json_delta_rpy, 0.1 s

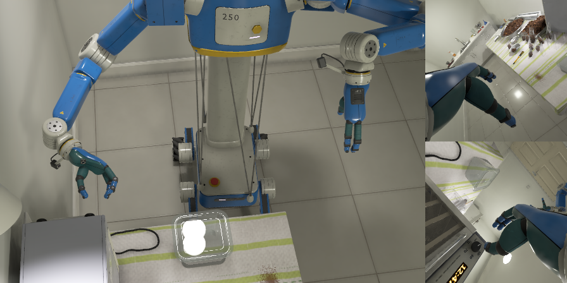R 564 -434 301, 100 9 0, -9 98 -17, 43, tips 16 20 124, 21 77 125, 4 80 125. L 517 229 487, 0 0 -100, -100 0 0, 96, tips 15 12 123, 21 -106 124, 4 -106 125. Base. Camera 1388 -198 1726, -57 6 -82, 7 100 2

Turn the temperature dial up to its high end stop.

{"right": {"position": {"x": 3.7, "y": -2.5, "z": 0.3}, "rotation": {"roll": 0.0, "pitch": 0.0, "yaw": -0.2}, "grip": 0.35, "thumb": {"thumb_x": -0.7, "thumb_y": 2.4, "thumb_z": 0.1}, "middle": {"middle_x": 0.0, "middle_y": -1.3, "middle_z": -0.3}}}
